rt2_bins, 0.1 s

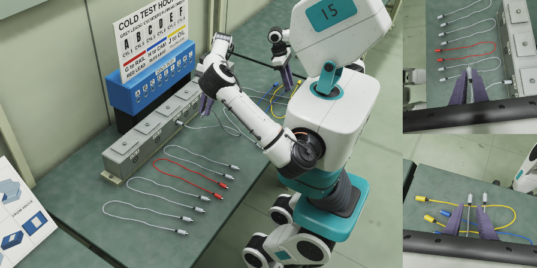R 329 -459 79, -42 -5 -91, -13 99 0, 32. L 458 79 223, -2 42 -91, 100 5 0, 13. Base. Camera -123 986 1103, 40 -61 -68, -83 -56 1

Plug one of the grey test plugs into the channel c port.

0 128 128 128 128 128 128 192 132 130 130 128 128 113 255 128 128 128
